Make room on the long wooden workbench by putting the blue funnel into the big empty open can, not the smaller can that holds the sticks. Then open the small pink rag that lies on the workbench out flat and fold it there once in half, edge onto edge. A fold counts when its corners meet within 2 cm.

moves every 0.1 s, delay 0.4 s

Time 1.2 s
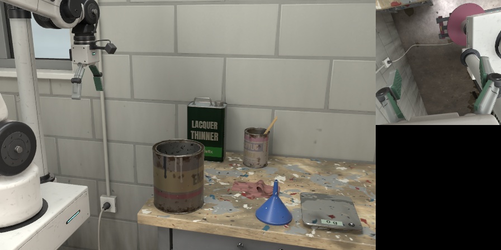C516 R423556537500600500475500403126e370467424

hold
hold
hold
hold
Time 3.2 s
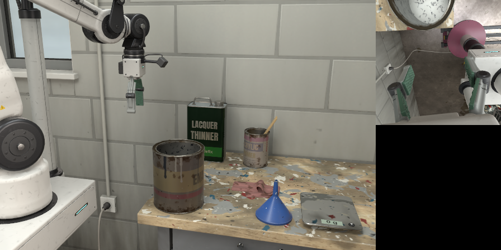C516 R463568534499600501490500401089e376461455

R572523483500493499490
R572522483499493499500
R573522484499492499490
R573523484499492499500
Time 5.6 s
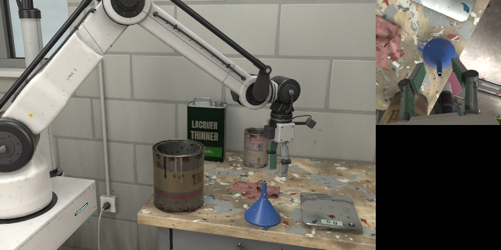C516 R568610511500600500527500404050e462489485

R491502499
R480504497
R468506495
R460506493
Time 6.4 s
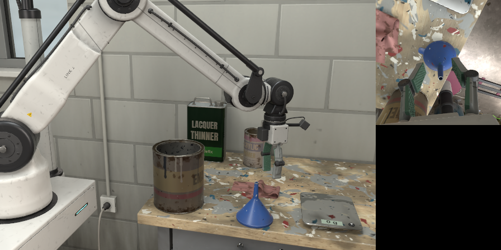C516 R560612510501600500527500404050e457485484

hold
hold
hold
R500507500
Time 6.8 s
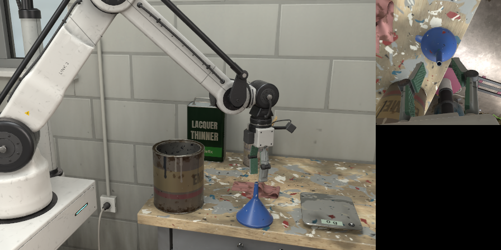C516 R552613509501600500527500404050e453482483

R500516499
R500525499
R500529500
R499528500
R499523500
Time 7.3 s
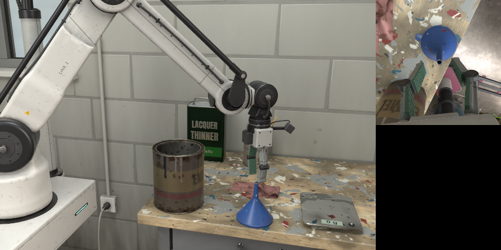C516 R551614509500600500527500404050e454482483

R499515500
hold
hold
R500501500500500500460
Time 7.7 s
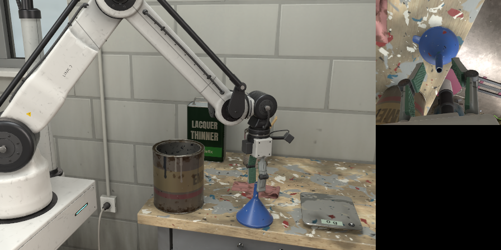C516 R551623508500600500527500404050e459486485

R500500500500500500460
R500500500500500500460
R500500500500500500460
R500500500500500500471
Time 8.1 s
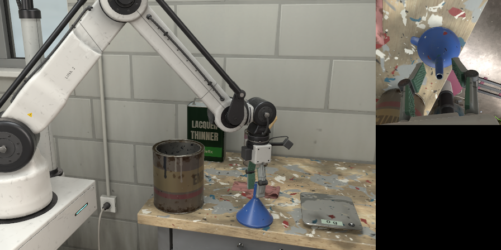C516 R551626508500600500527500404050e460487485

hold
hold
hold
hold
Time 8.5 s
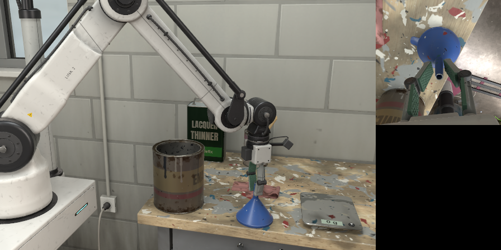C516 R551626508500600500527500404018e460487485

hold
R500488500
R499475501
R494458502500499500500
R489446505500498500500
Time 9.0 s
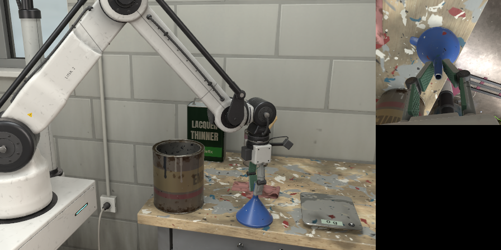C516 R551626508500600500527500404017e460487485

R482438508500496500500
R477435510500495500500
R473434511500495500500
R472434511500495500500
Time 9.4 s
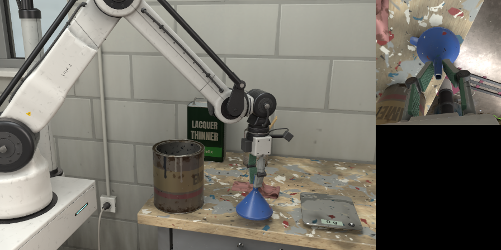C516 R550615509500600500528500404017e453482484

R471434512500495500500
R469436513500494500500
R463442516500494500500
R456450519500494500500
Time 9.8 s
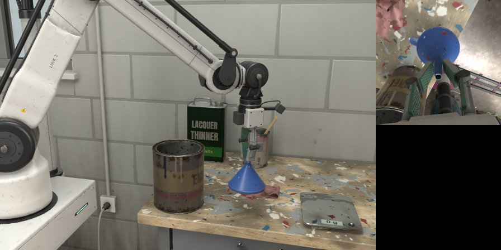C516 R542594512500600500533500406017e438472481

R447465523500494500500
R440479526500493500500
R436491528501493501500
R434497528501494501500
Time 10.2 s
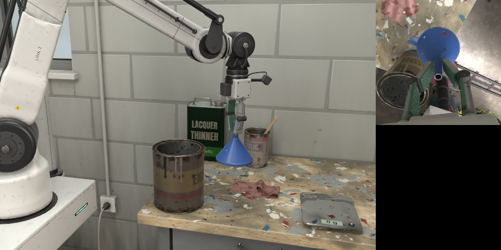C516 R531575517501600500539499408017e421465478

R435501528501494501500
R439502526500494501500
R449502522500495501500
R462502516
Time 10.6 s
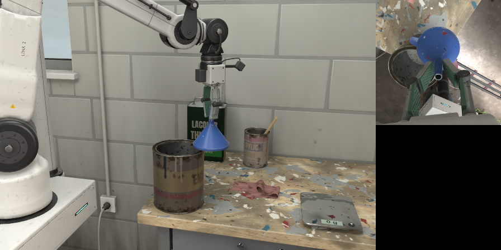C516 R512570525501600500546500411017e405461474

R477501510
hold
R496500502500499500500
hold
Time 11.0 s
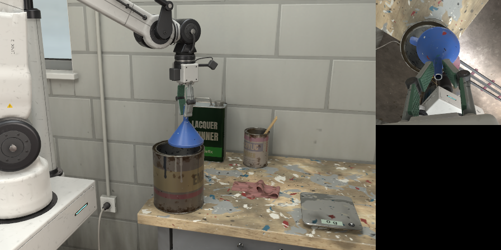C516 R494570532501600500551499414017e395460471

hold
hold
R499510501
R498522501
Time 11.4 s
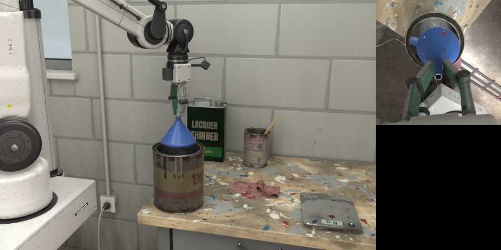C516 R491570534500600500551500414017e394460470

R499538501
R499550501
R500558500
R500562500
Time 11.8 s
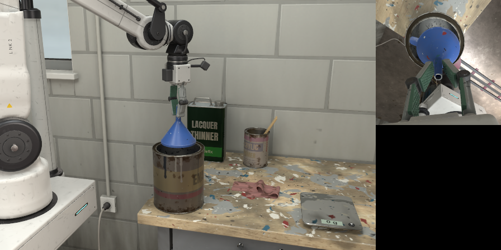C516 R491573534500600500552500414017e395460471

R500564500
R500565500
R500564500
R500560500
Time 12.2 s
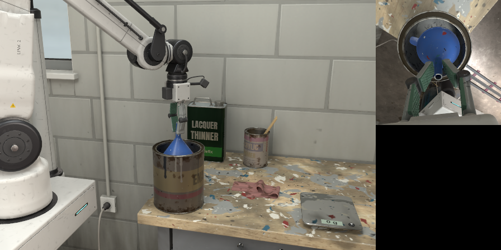C516 R491590534500600500552500414017e404461477

R499551500
R499542499
R499532500
R500525500
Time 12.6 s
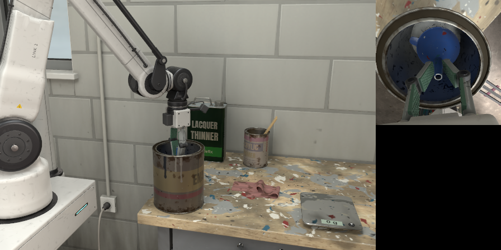C516 R491611534501600500552500414017e419465486

R500516500
hold
hold
hold
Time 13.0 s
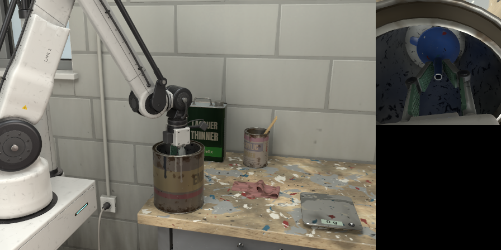C516 R491623534500600500552500414017e428470493

hold
R500500500500500500522
hold
hold
hold
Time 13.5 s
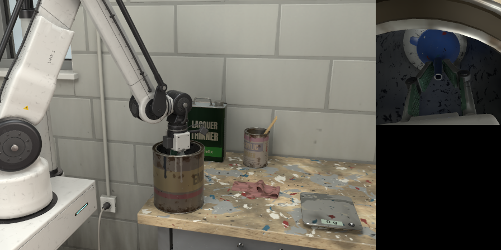C516 R491625534500600500552500414017e430471494

hold
hold
hold
hold
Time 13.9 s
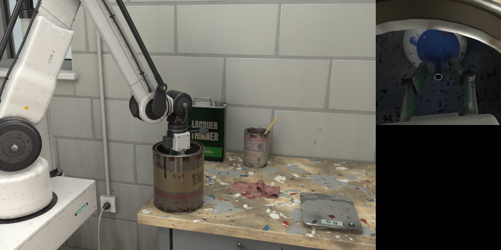C516 R491625534500600500552500414040e430471494

R500488500
R500474500
R500456500
R500442500
R501433500
R504431502500499500497
R516441509500495500500
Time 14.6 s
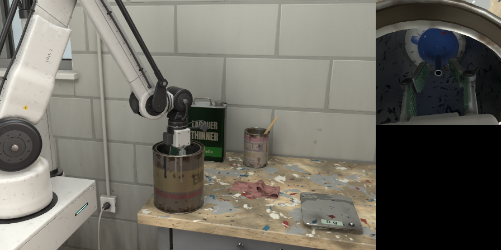C516 R491618534500600500552500414040e425468490

R531455518500489500496
R546474527501484500500
R556489533501480500496
R561499536500479500500
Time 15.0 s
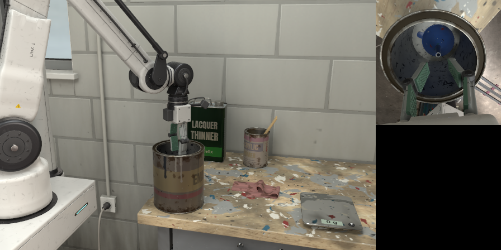C516 R492597535500600500553500415037e410463481

R563505538500478499496
R563512537500477499500
R560519536501476499500
R555531532501477500500
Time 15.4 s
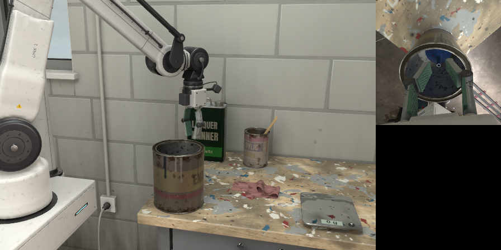C516 R508591544499600500568500427029e419466486

R549542529500478500500
R541553524500480499500
R535560521500481499500
R529563517501482499500
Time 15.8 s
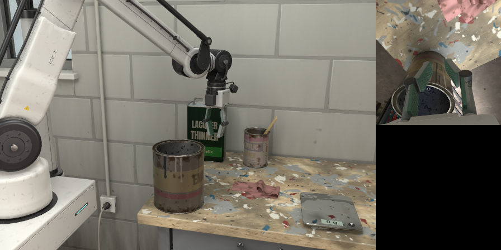C516 R527596556499600500585500447025e436474497

R525561515500484500500
R520552512500487500500
R514539509500490500500
R509524505
